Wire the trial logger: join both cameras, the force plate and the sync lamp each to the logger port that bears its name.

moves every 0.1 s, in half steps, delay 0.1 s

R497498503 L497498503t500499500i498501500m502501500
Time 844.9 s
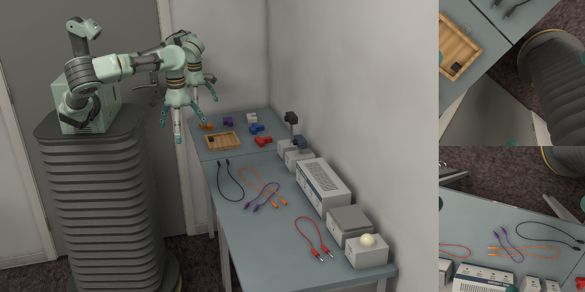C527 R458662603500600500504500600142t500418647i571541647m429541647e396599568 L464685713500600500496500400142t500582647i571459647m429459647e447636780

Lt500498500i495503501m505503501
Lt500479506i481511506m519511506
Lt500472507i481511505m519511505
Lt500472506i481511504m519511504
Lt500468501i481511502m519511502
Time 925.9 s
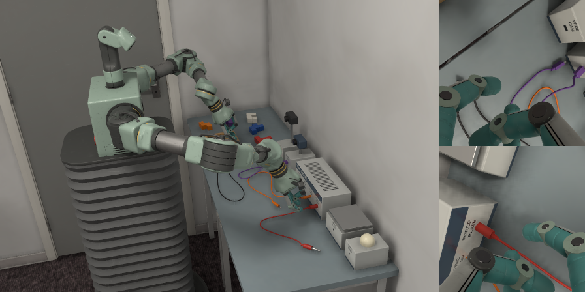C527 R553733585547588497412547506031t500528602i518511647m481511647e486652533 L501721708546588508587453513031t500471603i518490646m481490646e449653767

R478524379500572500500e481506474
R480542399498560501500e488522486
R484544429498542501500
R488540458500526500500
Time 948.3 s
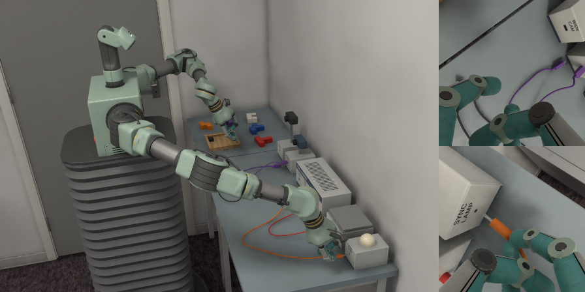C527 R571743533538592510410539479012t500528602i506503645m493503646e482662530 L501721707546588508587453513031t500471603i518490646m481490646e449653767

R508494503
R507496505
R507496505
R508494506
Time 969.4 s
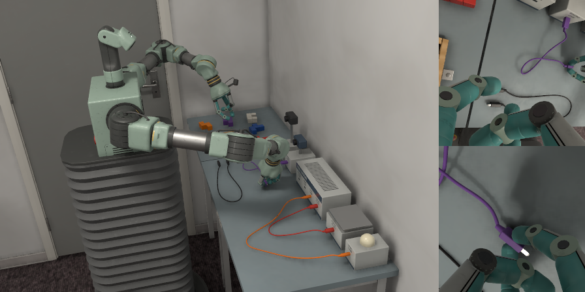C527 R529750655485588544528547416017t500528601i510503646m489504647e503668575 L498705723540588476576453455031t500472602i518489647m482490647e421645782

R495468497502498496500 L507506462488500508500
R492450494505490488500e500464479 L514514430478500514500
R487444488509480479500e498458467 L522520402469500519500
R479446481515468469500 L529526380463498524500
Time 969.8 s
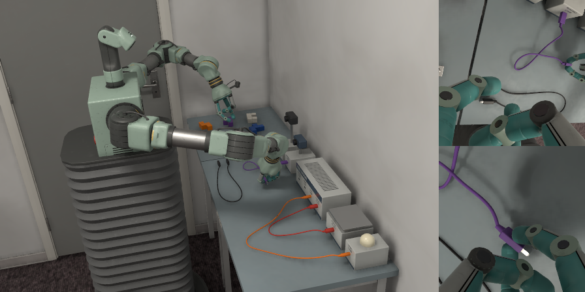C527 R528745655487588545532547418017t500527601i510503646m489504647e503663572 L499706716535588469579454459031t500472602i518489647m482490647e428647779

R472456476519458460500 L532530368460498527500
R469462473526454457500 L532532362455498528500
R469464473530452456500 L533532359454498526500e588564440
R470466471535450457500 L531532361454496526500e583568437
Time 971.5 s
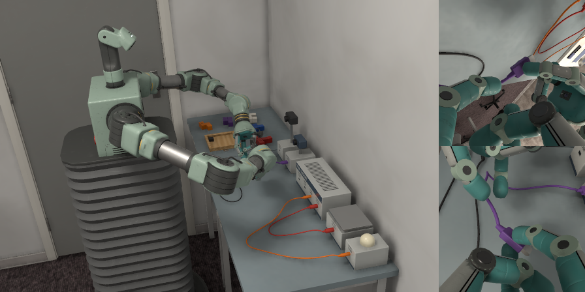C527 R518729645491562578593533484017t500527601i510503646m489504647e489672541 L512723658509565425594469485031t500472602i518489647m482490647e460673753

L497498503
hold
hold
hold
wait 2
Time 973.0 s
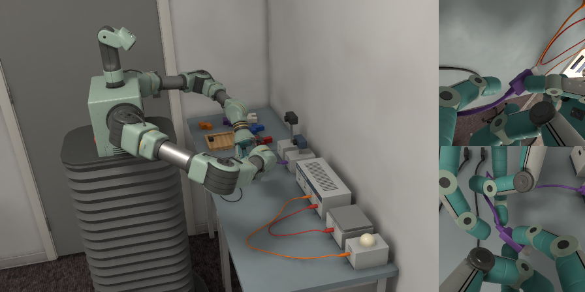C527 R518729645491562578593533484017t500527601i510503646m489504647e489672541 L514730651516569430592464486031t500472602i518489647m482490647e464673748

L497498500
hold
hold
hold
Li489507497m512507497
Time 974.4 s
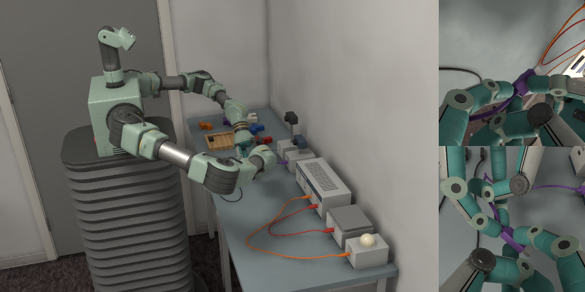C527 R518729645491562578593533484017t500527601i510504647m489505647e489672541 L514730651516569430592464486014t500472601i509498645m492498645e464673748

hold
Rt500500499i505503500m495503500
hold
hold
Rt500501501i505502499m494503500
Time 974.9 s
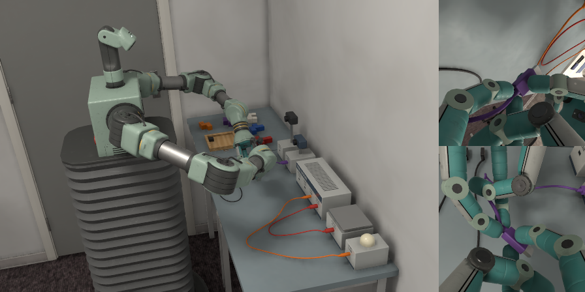C527 R518729645491562578593533484023t500528600i513507646m486507647e489672541 L514730651517569430592464486014t500472600i508498645m492499645e464673748

Rt500500501i505503500m497502500
Rt500499498i503503500m498502500
Rt500499498i502502501
Rt500499498
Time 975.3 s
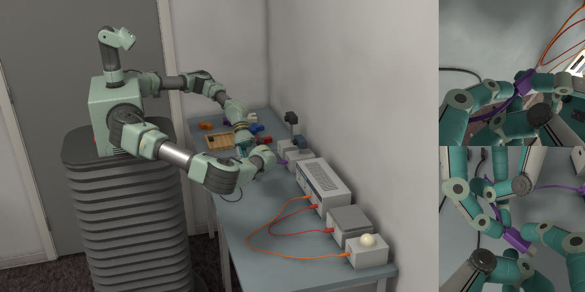C527 R518729645491562578593533484029t500527599i518510646m482509647e489672541 L514730651517569430592464486014t500472600i508498645m492499645e464673748

Rt500500499
Rm500501500
Rt500500501
hold
Rt500501502
Rt500501502
Rt500501502
Rt500501502
R497498503
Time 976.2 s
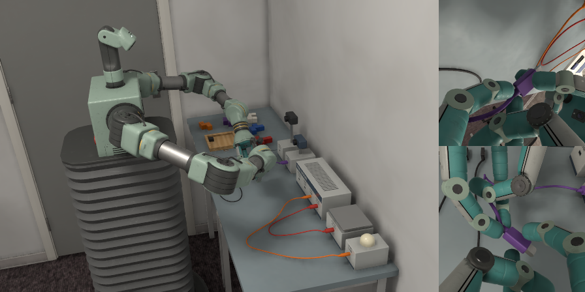C527 R518729645491562578593533484031t500528602i518510647m482510647e489672541 L514730651517569430592464486014t500472600i508498645m492499645e464673748

Rt500500501
hold
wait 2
R498486488499502498500 L504502499506494498500
R499476472497504500500 L512504495510488494500
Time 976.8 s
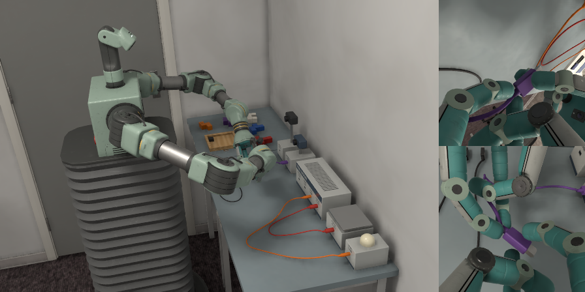C527 R518730645491562578593533484031t500528602i518510647m482510647e489672541 L514730651517569430592464486014t500472600i508499645m492499645e464673748

R502464441491512505500 L528508489522476489500
R505462414485524510500 L541508483532466488500
R509466387476540518500e460430434 L554506480541458486500
R513474373470554526500 L563502478545452488500
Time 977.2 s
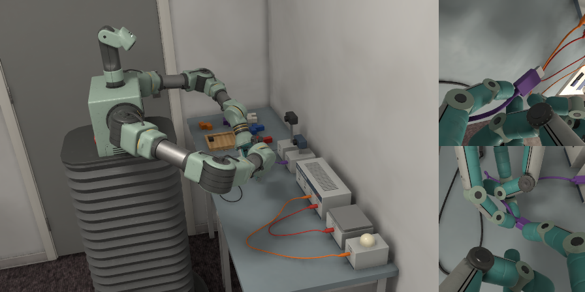C527 R519724634496566575590535474031t500528602i518510647m482510647e483664531 L520732649529577444592460493014t500472600i509499645m492499644e470667740

R515482366466564534500 L567502477548448488500
R519488365467568541500 L570506477549448493500
R521490364471568543500 L570520480549450495500
R522490363475570545500 L569534483547452499500
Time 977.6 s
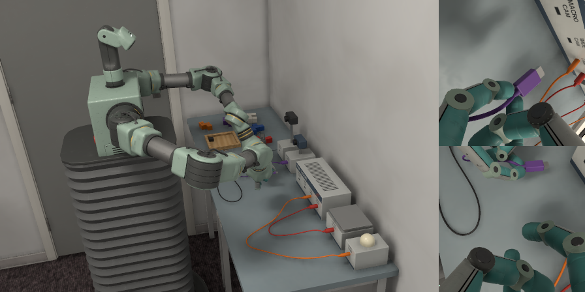C527 R522722611506579560565543437031t500528602i518510647m482510647e475654522 L532734646546586477589455508014t500472600i509499645m492499644e480661718

R521492361479570547500 L565542487538460502500
R521492361486570546500 L557544493528470502500
R519492365491566539500 L543534501
R518492377496562532500e468494478 L528524505508492501500
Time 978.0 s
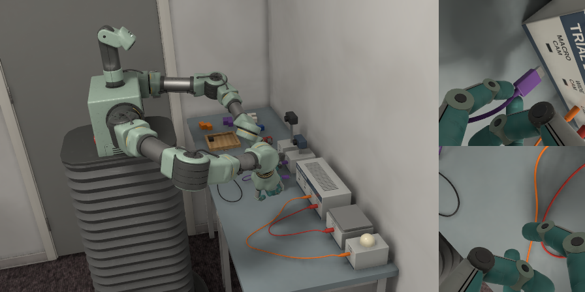C527 R526722586506587549520547414031t500528602i518510647m482510647e467652515 L544742645547588506587453518014t500472600i509499645m492499644e482663696

R514492402497550524500e474494482
R508494430500536516500e482494489 L503502503
R503496461499520508500e493500495
hold
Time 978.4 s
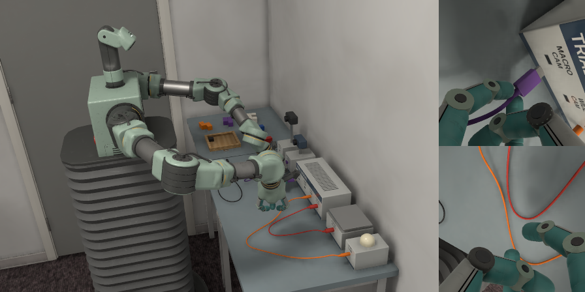C527 R529721569507588547489547413031t500528602i518510647m482510647e463651512 L546744645546588509586453518014t500472600i509499645m492499644e482665694

hold
hold
hold
hold
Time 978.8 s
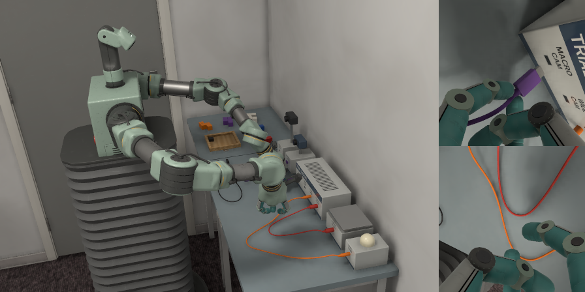C527 R529721568507588546487547413031t500528602i518510647m482510647e463651512 L547744645546588509586453518014t500472600i509498645m492499644e482665694

hold
R497496503
hold
hold
L501500504500500497500
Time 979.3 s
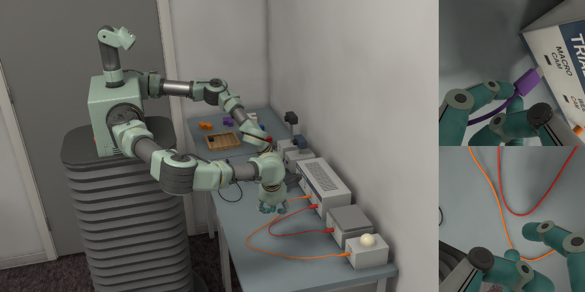C527 R529721568507588546487547412031t500528602i518510647m482510647e463651512 L547744645546588509586453518014t500472600i509498645m492499644e482665694

R497496503 L504502507500502494500
L506506508499502493500
L508504509499504493500
L506502508499502493500
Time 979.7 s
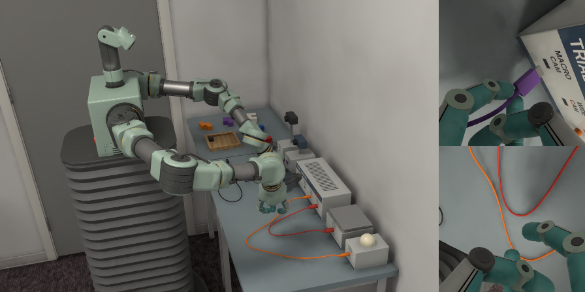C527 R529721568507588546487547412031t500528602i518510647m482510647e463651512 L548745646549587509585450518014t500472600i509498645m492499644e482666695

L508500506
L505498503
L507498502
L508496503
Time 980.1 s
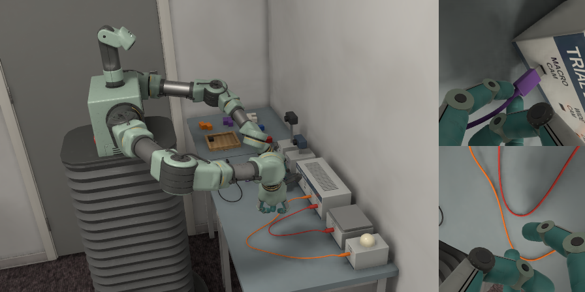C527 R529721568507588546487547412031t500528602i518510647m482510647e463651512 L550745647551586508584448517013t500472600i509498645m492499644e482667695

L512494505
L516492507
L519490507
L521492509
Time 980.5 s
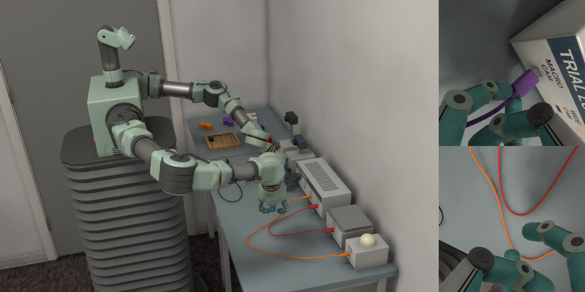C527 R529721568507588546487547413031t500528602i518510647m482510647e463651512 L551745647551586508584449517015t500472600i509495645m492496645e482667694

L525492510
L526492512
L525492510
L522492513t500500502
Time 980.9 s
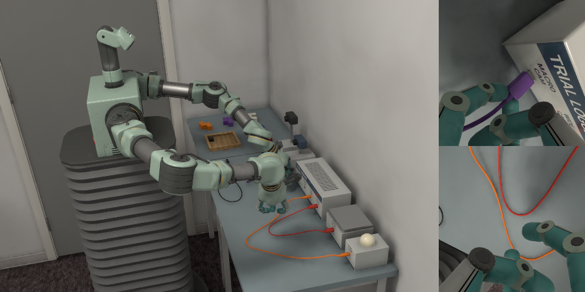C527 R529721568507588546487547413031t500528602i518510647m482510647e463651512 L554744647550586508584449517017t500472600i509492646m492493645e482668693

R500496503 Li488509493
Lt500500499m512510492
hold
hold
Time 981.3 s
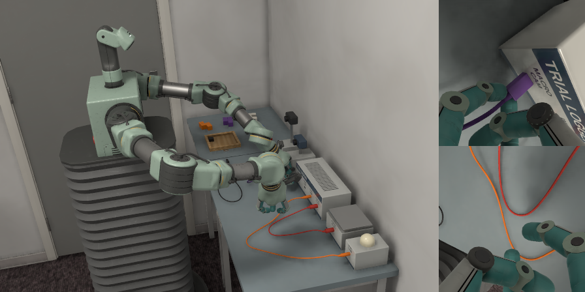C527 R529721568507588546487547412031t500528602i518510647m482510647e463651512 L554744647550586508585449517018t500472601i509491646m493492645e482668692

hold
hold
L501496507
L491500505
L484502503
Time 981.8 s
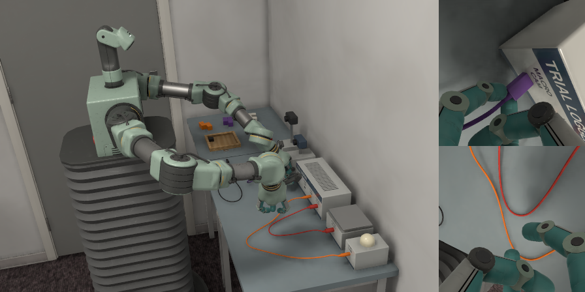C527 R529721568507588546487547413031t500528602i518510647m482510647e463651512 L554744647550586508584449517018t500472600i509492646m493493645e482668693

L483500501
R496496501 L486498502
Li488503494m513503493
Li488501494
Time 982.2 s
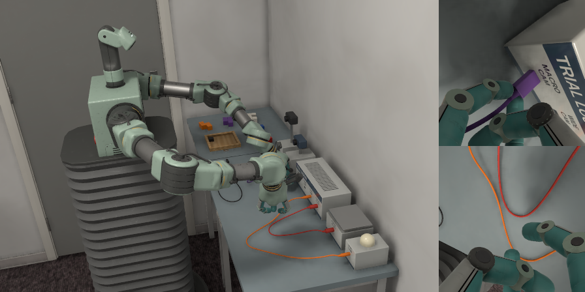C527 R530721568507589546487547412031t500528602i518510647m482510647e463651512 L552745647551586508584448517014t500472600i509498645m492500644e482667694

hold
hold
Lt500500501
Li508495499m492496499
Lt500500502
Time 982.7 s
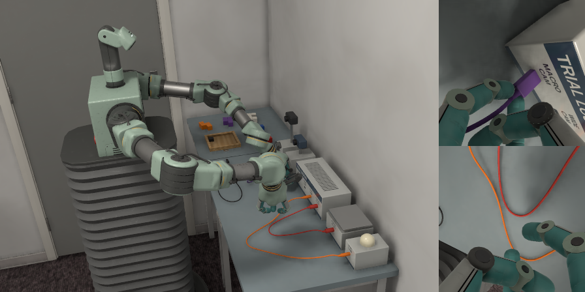C527 R529721568507588546487547413031t500528602i518510647m482510647e463651512 L552745647551585508584448517014t500472600i509499645m492500644e482667694

Lt500500502i508496499m492495499
Li510494501m490493502
Li505495502m494493503
Lt500500498i502496502m498495503
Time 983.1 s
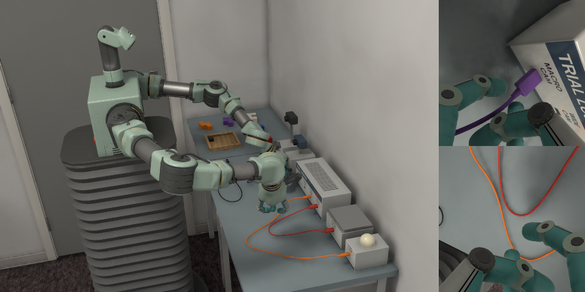C527 R529721568507588546487547412031t500528602i518510647m482510647e463651512 L552745647551586509584448517029t500472602i519493644m482494643e482667694

Li499498502m501497503
hold
hold
hold
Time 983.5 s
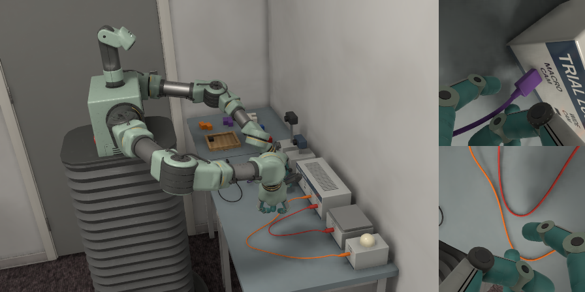C527 R529721568507588546487547412031t500528602i518510647m482510647e463651512 L552745647551586508584448517031t500472600i519490646m481490647e482667694

Lt500500501
Lt500500502
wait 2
L490484501
L480470498
L462448496501500502500
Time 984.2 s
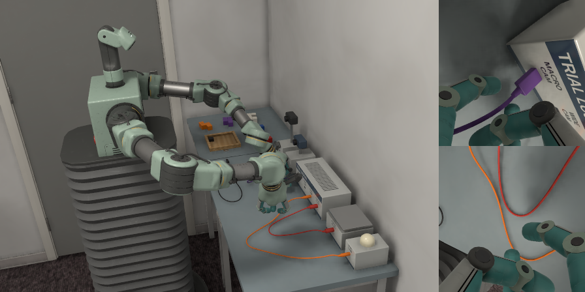C527 R529721568507588546487547412031t500528602i518510647m482510647e463651512 L551744647551586508584448517031t500472602i519490646m481490647e482667695

L445430491501500504500
L431420487501500507500
L426422487501500507500
L436440489501500507500
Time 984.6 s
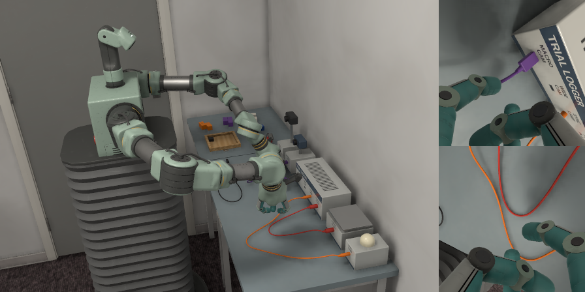C527 R529721568507588546487547413031t500528602i518510647m482510647e463651512 L541732645549587509585451517031t500472602i519490646m481490647e483655699

L451458492501500507500
L473476496
hold
hold
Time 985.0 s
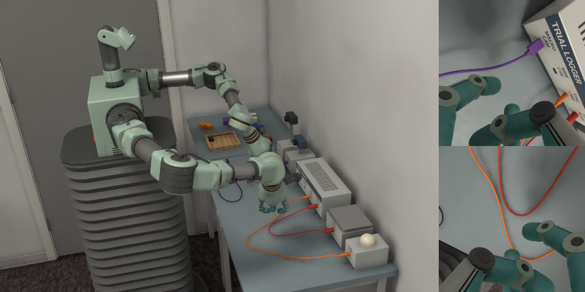C527 R529721568507588546487547413031t500528602i518510647m482510647e463651512 L535726644546588509587453517031t500472602i519490646m481490647e483650700

hold
B500501500
B496508500
B489522500
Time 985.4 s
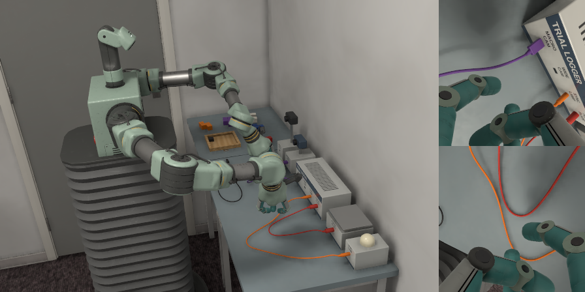C527 R529721568507588546487547413031t500528602i518510647m482510647e463651512 L535726644546588509587453517031t500472602i519490646m481490647e483650700

B483536500
B479544500
B478545500
B480540500
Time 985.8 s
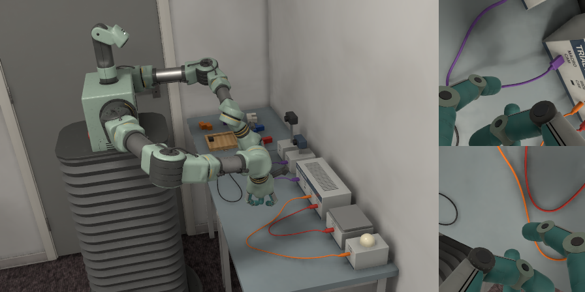C527 R518720583507589546487546412031t500528602i518510647m482510647e454651524 L524726658546588509587453517031t500472602i519490646m481490647e474649713

L502502490 B487528500
B494512500
hold
hold
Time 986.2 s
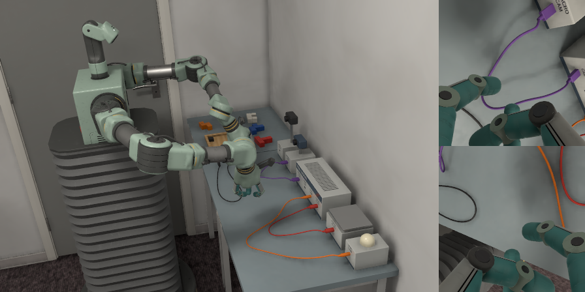C527 R512721591507589546487546412031t500528602i518510647m482510647e446651535 L517726667546588509587453517031t500472602i519490646m481490647e466650721

hold
hold
hold
hold
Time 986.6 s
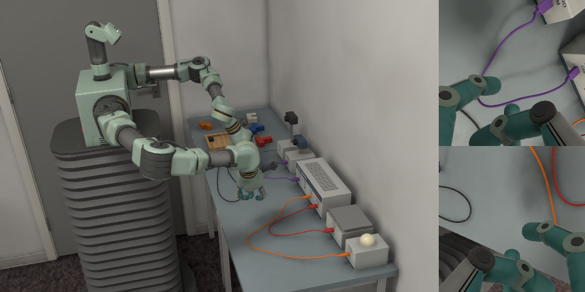C527 R512721590507589546487547412031t500528602i518510647m482510647e446651534 L517726666546588509587453517031t500472602i519490646m481490647e466649722

hold
hold
hold
hold
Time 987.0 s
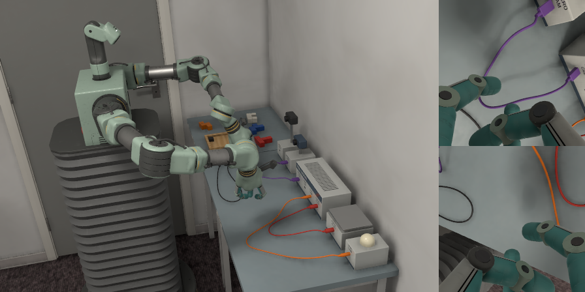C527 R512721590507588546487547413031t500528602i518510647m482510647e446651535 L518727666546588509587453517031t500472602i519490646m481490647e466650722

hold
hold
L489500515500512500500
L479504531500526500500
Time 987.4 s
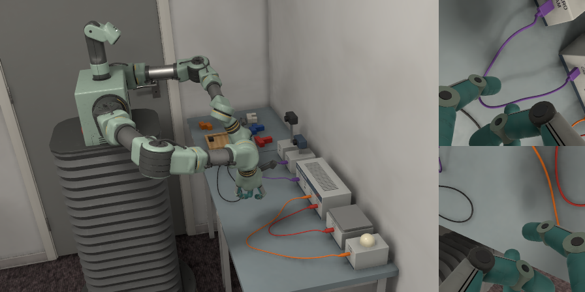C527 R512721590507589546487547412031t500528602i518510647m482510647e446651534 L517726666546588508587453515031t500472602i519490646m481490647e466650723

L465508561500550500500
L452512586499570498500
L440514606499586498500
L433516612499594498500
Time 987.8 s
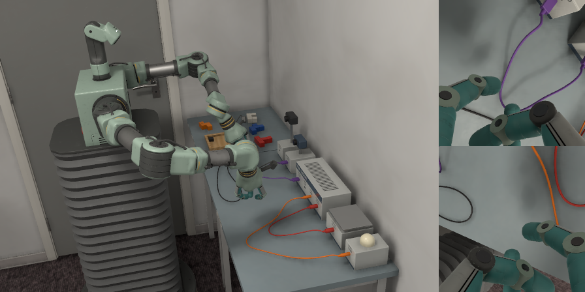C527 R512721590507588546487547413031t500528602i518510647m482510647e446651534 L511729678546588492587453483031t500472602i519490646m482490647e462650745

L431514614500598500500
L434514611500596500500e422486640
L444512598498586501500e434470601
L452512583498574501500e446464572
